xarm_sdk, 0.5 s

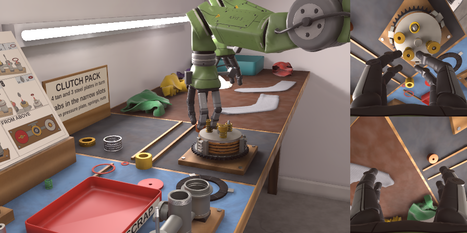R 415 -336 141, 0 0 -100, 63 78 0, 126, tips 18 -74 147, 18 74 146, -18 74 146, -18 -74 147. L 416 -52 100, 0 0 -100, -54 84 0, 28, tips 18 22 146, 18 -22 146, -18 -22 146, -18 22 146. Base. Camera 247 833 391, 25 -92 -29, -96 -26 -1
right.set_servo_cartesian([415.5, -336.5, 140.9, 179.9, 0.0, 141.1])
right.set_gripper_position(850)
right.move_thumb(18.0, -74.5, 146.9)
right.move_index(18.4, 74.2, 146.3)
right.move_middle(-18.4, 73.8, 146.4)
right.move_ring(-18.4, -74.0, 146.7)
left.set_servo_cartesian([415.7, -51.6, 100.3, -179.8, -0.1, -147.2])
left.set_gripper_position(188)
left.move_thumb(18.2, 22.2, 146.3)
left.move_index(18.4, -21.6, 146.4)
left.move_middle(-18.4, -21.6, 146.4)
left.move_ring(-18.4, 21.6, 146.2)
base.move(0.0, 0.0, 0.0)

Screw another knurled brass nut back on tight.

right.set_servo_cartesian([415.4, -336.7, 140.9, 180.0, 0.1, 141.1])
right.move_thumb(18.0, -74.4, 146.9)
right.move_index(18.4, 74.1, 146.4)
right.move_middle(-18.4, 73.1, 147.0)
right.move_ring(-18.4, -73.8, 146.9)
left.set_servo_cartesian([404.8, -43.8, 100.7, -179.9, -0.1, -104.7])
left.set_gripper_position(124)
left.move_thumb(18.2, 17.2, 146.3)
left.move_index(18.4, -16.5, 145.8)
left.move_middle(-18.4, -13.9, 146.0)
left.move_ring(-18.4, 15.1, 145.7)
